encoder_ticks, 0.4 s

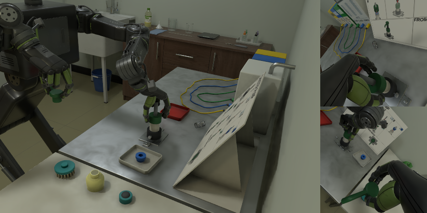R joints 69 75 -42 144 -99 88 -129, 341 -232 224, -1 0 -100, 97 26 -1, 30, tips 15 23 124, 24 68 125, 6 70 125, -10 43 56, -22 42 51. L joints 86 -1 -93 67 59 -109 127, 547 13 89, 0 0 -100, -46 -89 0, 56, tips 15 -11 124, 24 -82 125, 6 -83 126, -10 -40 66, -21 -40 59. Torso joints 375. Base. Camera 910 -747 563, -37 81 -46, 89 45 7
2833,2898,1572,3686,916,3048,577,30,15,23,124,24,68,125,6,70,125,-10,43,56,-22,42,51,3028,2035,984,2809,2716,808,3491,56,15,-11,124,24,-82,125,6,-83,126,-10,-40,66,-21,-40,59,375,0,0,2048

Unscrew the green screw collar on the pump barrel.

2838,2896,1574,3684,921,3053,576,16,17,41,119,22,58,123,6,62,123,-10,43,56,-22,42,51,3062,2194,943,3058,2648,1046,3182,56,15,-11,124,24,-82,125,6,-83,126,-10,-40,66,-21,-39,60,372,0,0,2048
